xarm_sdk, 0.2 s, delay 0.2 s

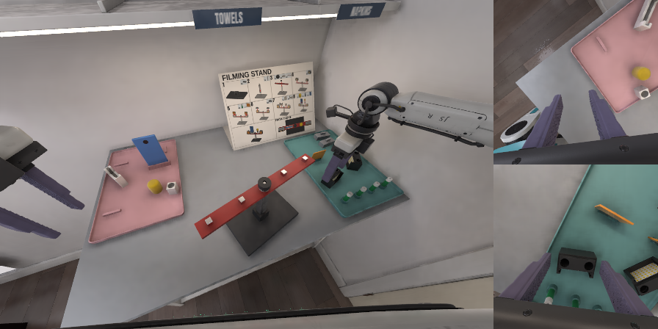R 498 -325 917, 0 0 -100, 60 -80 0, 84. L 301 340 1056, 0 0 -100, 98 -19 0, 45. Base. Head -3 48. Camera 149 -4 1357, 67 -3 -74, -5 -100 0
right.set_servo_cartesian([498.1, -325.0, 917.4, 179.9, 0.3, 36.8])
right.set_gripper_position(556)
left.set_servo_cartesian([300.6, 340.3, 1056.3, -180.0, 0.0, 79.3])
left.set_gripper_position(302)
base.move(0.0, 0.0, 0.0)
head.move(-2.9, 48.0)

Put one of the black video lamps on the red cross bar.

right.set_servo_cartesian([498.3, -324.9, 887.9, 179.9, 0.2, 36.7])
left.set_servo_cartesian([299.8, 340.3, 1056.6, -180.0, 0.0, 79.3])
